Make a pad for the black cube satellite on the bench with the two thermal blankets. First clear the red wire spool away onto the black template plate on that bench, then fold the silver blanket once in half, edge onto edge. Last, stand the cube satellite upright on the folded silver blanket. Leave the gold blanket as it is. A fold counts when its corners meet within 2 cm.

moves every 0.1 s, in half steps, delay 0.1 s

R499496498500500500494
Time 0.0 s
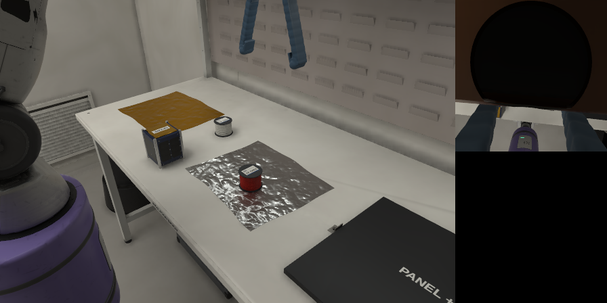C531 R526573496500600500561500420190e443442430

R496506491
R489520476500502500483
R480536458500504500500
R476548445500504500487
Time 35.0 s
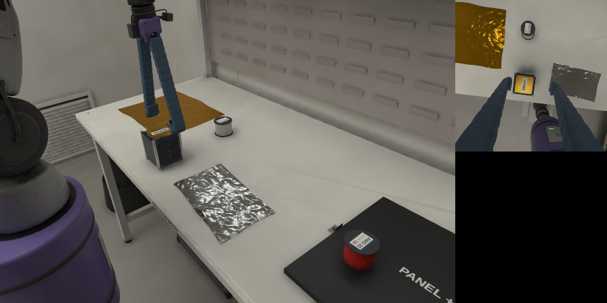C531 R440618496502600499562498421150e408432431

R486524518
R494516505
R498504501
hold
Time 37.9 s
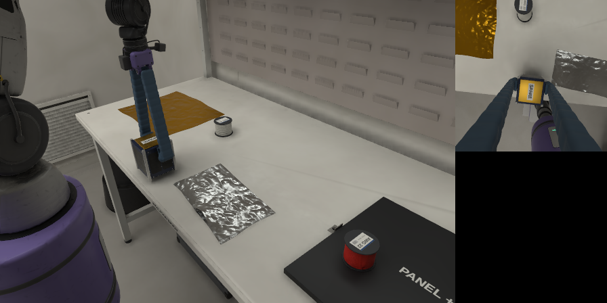C531 R434635483500600500560500420105e411434437

R500448500
R499462498
R499478498
hold
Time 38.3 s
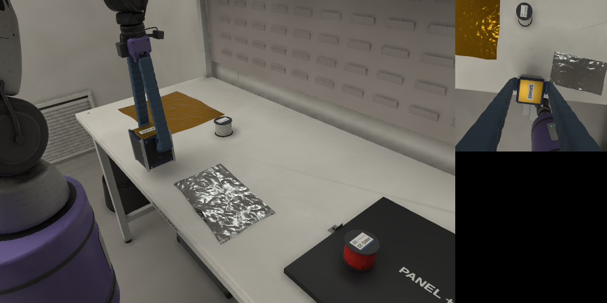C531 R434627483500600500560500420105e408431429

hold
hold
R516490488
R536490472498502501500
R556492456499504503500
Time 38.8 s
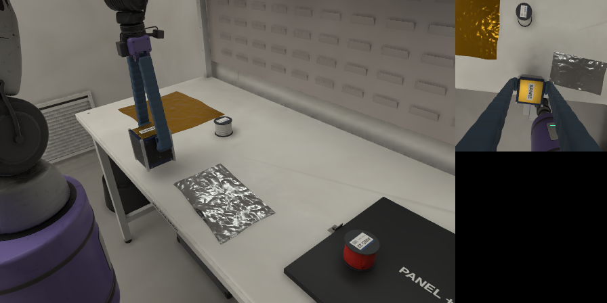C531 R435627482501600500560500420105e408431428

R572492446500504500500
R579490438498504496500
R582490435496504497500
R582492435496504497500
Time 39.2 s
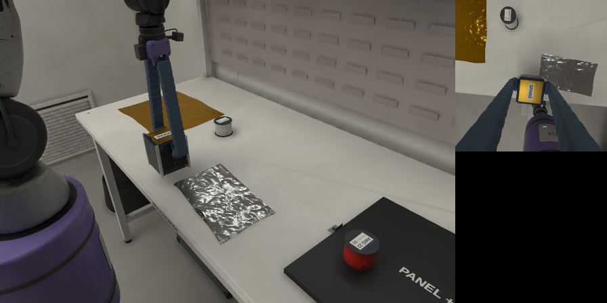C531 R452627470499600502558502418105e417430421

R585492436496504497500
R582490435496506497500
R582490435
R585494436496504495500
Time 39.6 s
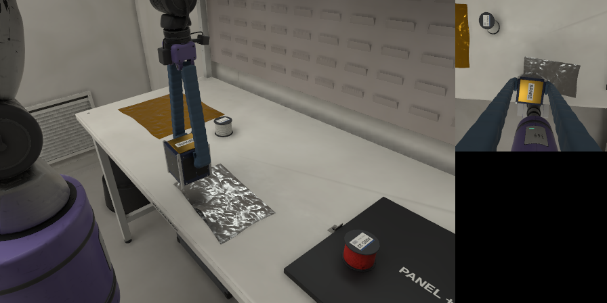C531 R470627456498600502555502416105e425431415

R579498438495504498500
R563510450495504498500
R545526463
R523530483
